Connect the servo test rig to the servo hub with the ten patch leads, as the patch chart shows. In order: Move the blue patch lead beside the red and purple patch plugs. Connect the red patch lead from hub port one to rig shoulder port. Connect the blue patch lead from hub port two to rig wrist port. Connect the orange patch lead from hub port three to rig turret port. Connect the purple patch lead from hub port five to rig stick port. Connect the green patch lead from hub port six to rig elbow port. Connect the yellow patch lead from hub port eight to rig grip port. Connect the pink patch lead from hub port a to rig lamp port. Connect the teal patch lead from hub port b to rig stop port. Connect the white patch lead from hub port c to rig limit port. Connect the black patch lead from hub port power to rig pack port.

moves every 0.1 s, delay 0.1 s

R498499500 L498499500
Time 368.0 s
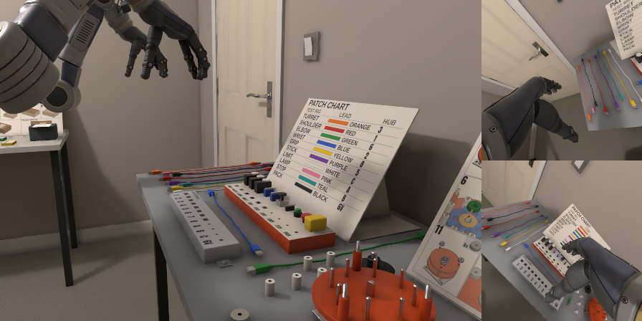C513 R465498445500600500580500561096t515488623i521606624m504606625r487607622l472604602e424496373 L430496535500600500420500440096t515512623i521394624m504394625r487393622l472396602e372512514

Lm500502500
Li498500500m500519499r500511501l500502501
Li496500500m500544485r500542494l502524507
Li495500500m501554462r502563467l506554496
Lm502540457r503550448l507560468
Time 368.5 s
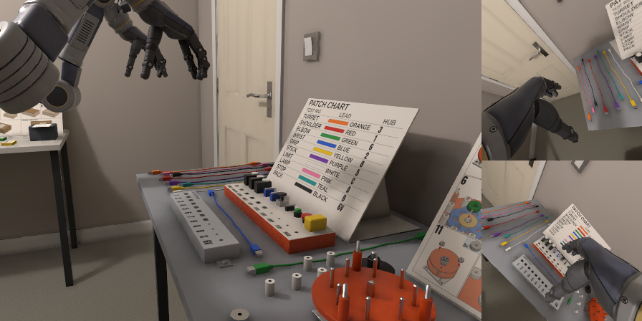C513 R465498445500600500580500561096t515488623i521606624m504606625r487607622l472604602e424496373 L430496535500600500420500440091t515512623i519394624m504417622r487411622l472403606e372512514

Li498500500m502517470r502522458l505537455
Lm501504488l501510466
Lm500501494l500500486
Lm500500495r500500498l500498495
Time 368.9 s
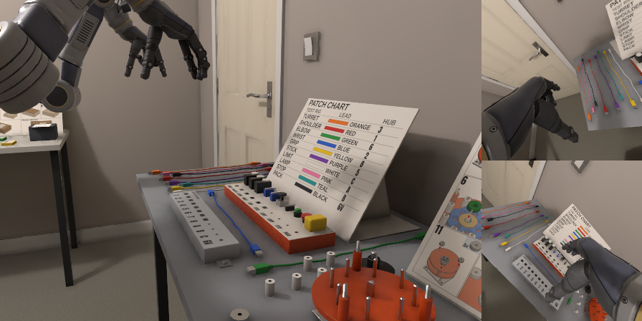C513 R465498445500600500580500561096t515488623i521606624m504606625r487607622l472604602e424496373 L430496535500600500420500439072t515512623i515395624m506457579r490461571l479462566e372512514

Rm500498500 Lr500500498l501500498
Ri498500500m500481499r500489501l500498501 Lm500500499r500500498l501500498
Ri496500500m500456485r500458494l502476507 Lr500500498
Ri495500500m502445462r502437467l506446496 Ll500500499
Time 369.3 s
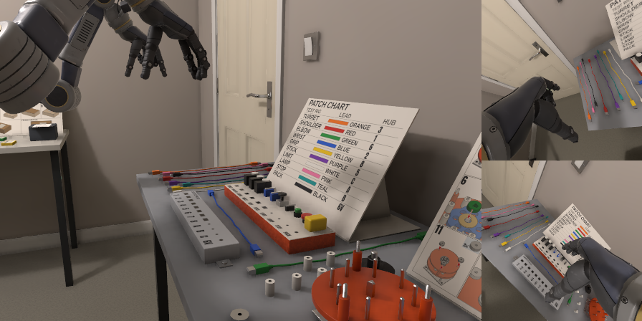C513 R465498445500600500580500561096t515488623i521606624m504600625r487604622l472604603e424496373 L430496535500600500420500440072t515512623i515394624m506457574r490461569l479461561e372512514

Rm502460457r503451448l507440468
Ri498500500m502484470l505463455 Lr500499499
Rl501490466
Rm500499494l500500486 Lr500499499
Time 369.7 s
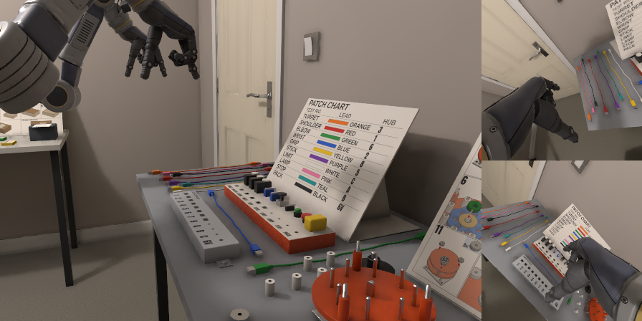C513 R465498445500600500580500561071t515488623i516604624m506544581r490540574l479538576e424496373 L430496535500600500420500440072t515512623i515394624m506457574r490461567l479461560e372512514

Rt500501500i500499500m500500495r500500495l500501494 Lt500499500i500501500
R496500501500499500500t500509501i500491501m500500497 L497501501500501500500t500491502i500509502
R493501503500497499500t500514501i500488501 L494503502499503500500t500488501i500512501
R486504506500494499500t500515501i500485501 L489505504499507500500t500485501i500515501e499507492
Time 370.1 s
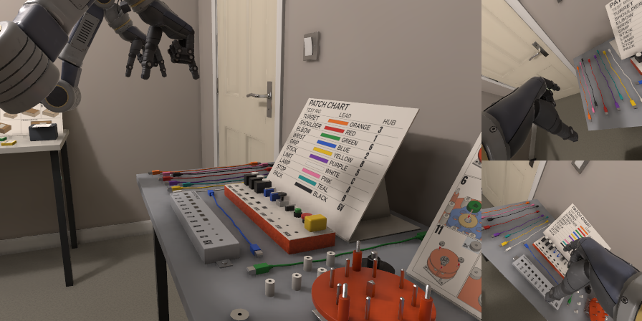C513 R465498445499600500579500561067t515491624i515602625m506544575r490540567l479539560e424496373 L430496535500600500420500440067t515509624i515398625m506457574r490460567l479461560e372512514

R479506509500490499500t500513500i500486500 L484508507498511500500t500489500i500512500e499510483
R472508512500486499500t500513500i500487500 L479512508498514500500t500489500i500512500e499510477
R468510514499484499500t500513500i500488500 L476514510498516500500t500488500i500512500e500505472
R466511515499484499500t500512500i500488500 L475515510497518500500t500489500i500512500e502497469
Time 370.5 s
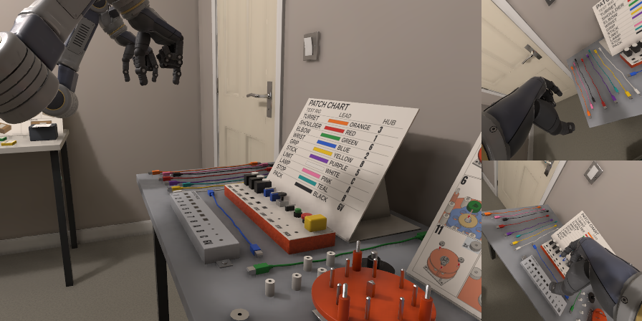C513 R457501449501600500569499572039t515509624i515583625m506544575r490540566l479539560e423500373 L423500538500600497412499453042t515493625i515416625m506457575r490460567l479461560e372516508

R465512516500483499500t500510500i500488500 L474516511497518500500t500490500i500512500e504488470
R465512515500483499500t500509500i500490500 L474516511498518501500t500491500i500511500e505480472
R466511515500483499500t500508500i500496500 L475516510498518501500t500491500i500505500e506471478
R466511515500483499500t500503500i500497500 L475515510498518500500t500501500e506465484
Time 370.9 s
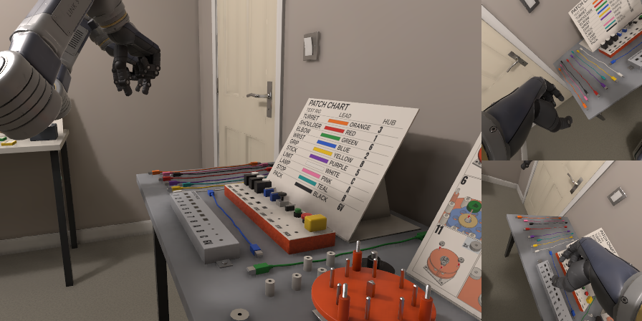C513 R442506455503600500549499587018t515523624i516568625m506544575r490540566l479539560e423506374 L413508543499600493402497479021t515480625i516431626m506457574r490460567l479461560e373511495

R466511515500483499500i499500500 L474515511498518500500t500489497i501513496m500500498r500500498l500500499e505463489
R465511516499483500500t500505498i500492498m500500499r500500499l500500499 L474516511498518501500t500496500i500502500m500499500r500500499e504461497
R465511516499483500500t500501500i500499500m500500499r500501500 L474516511497518501500t501491498i501507498m500500499r500500499e504461506
R466512515500483499500t500506499i501494499m500500499r500501499 L475516511497519501500t501483495i502515495m500500497r500500498l500499498e502461512
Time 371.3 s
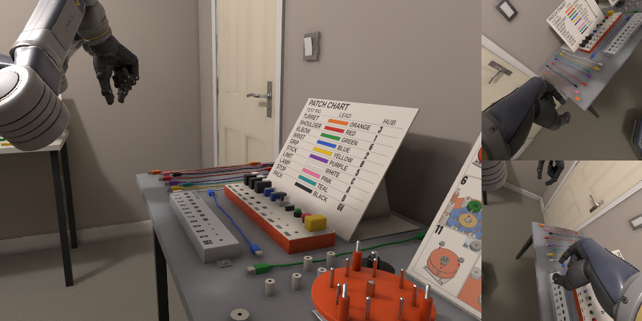C513 R427511462505600500524499597012t515527624i515565625m506544574r490540566l479539560e424510378 L402515547496599489400497506008t515471623i516440624m506457573r490460565l479461559e375495490

R466512515500483499500t501511497i502490497m500500497r500500497l501500497 L475515510498519500500t500498500i500501500m500500501r500500501l500500501e500464516
R466511515500483499500t500499500i500501500m500500501r500500501l501500501 L475514510498518500500t500494499i500503499m500500499r500499499l500500499e499469520
R465511515500483499500i499507502r500500501 L475514510498518500500t499510503i498487504m500500502r500500501l500500501e498473525
R465511515500483499500t499493502i498508502l500500502 L474515510497518500500r500500501e497478526
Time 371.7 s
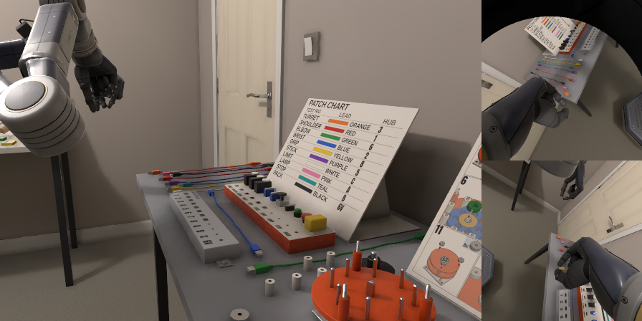C513 R413517469506600501498499600000t516535622i517557623m506544572r490540564l479539558e428513384 L391522551492599486406497534000t516464622i517444623m506457573r490460565l478461559e376480497

R466511515500484499500 L474515511497518500500e496482528
R468511514500485499500 L477514510498517500500e496487526
R472510512500486499500 L480513508498515500500e496491522
R478507509500489499500 L484509506498511500500e496494518
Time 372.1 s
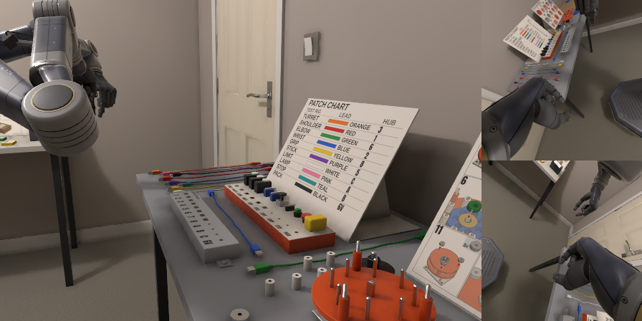C513 R398522476508600502473500596011t515528624i515565625m506544575r490540566l479539560e431515393 L380529556488598485418499558010t515471624i515435626m506457574r490460566l478461559e374471508

R485504505500493500500 L489506504499507500500e498499512
R492501502500497500500 L494503502500504500500e499500506
R497500500500499500500
R499500500
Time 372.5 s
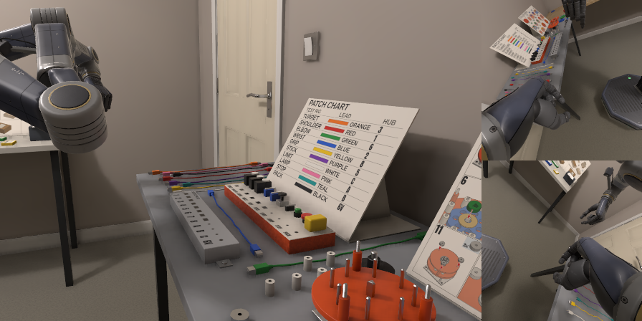C513 R392524478508600503462500593011t515528624i515565625m506544575r490540566l479539560e433515399 L376532558487598484426501568011t515472624i515435626m506457574r490460566l478461559e373470514

hold
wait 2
L498499500
R498499500 L497499500
hold
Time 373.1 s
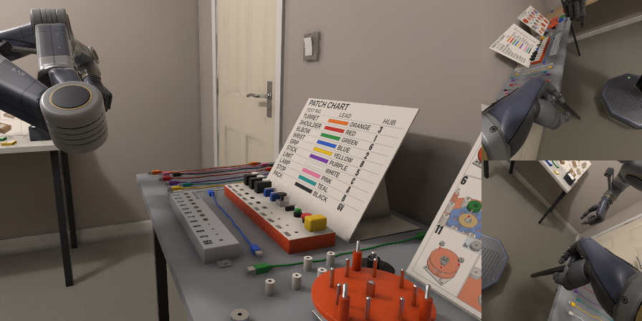C513 R392525478508600503462500593011t515528624i515565625m506544575r490540566l479539560e433515399 L375532558486598485426500568011t515472624i515435626m506457574r490460566l478461559e373470514

hold
hold
hold
L498500501501499501500
L498501504502498501500
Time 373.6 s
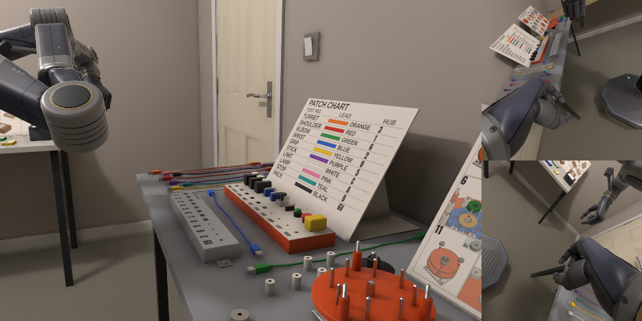C513 R391524479508600503462500593011t515528624i515565625m506544575r490540566l479539560e433515399 L375532558486598485426500567011t515472624i515435626m506457574r490460566l478461559e373470514

L497502507502496502500e502507502
L496502509503494502500e503511501
L496503512505492502500e503513501
L495503515506491503500e502512502
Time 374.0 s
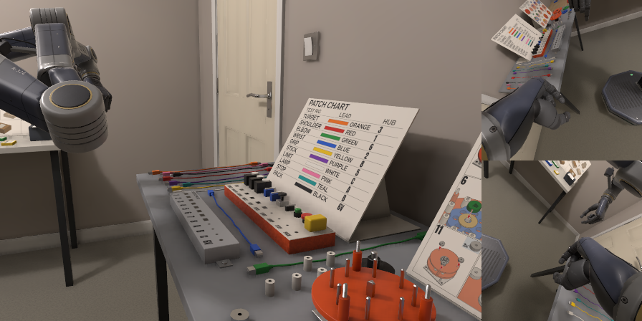C513 R391524479508600503462500593011t515528624i515565625m506544575r490540566l479539560e433515399 L374533561484598488421495562011t515472624i515435626m506457574r490460566l478461559e373472514

L494502517507489503500e503516501
L494501519508488503500e503519502
L494501521509487504500e503521501
L494500523511486503500e502523503
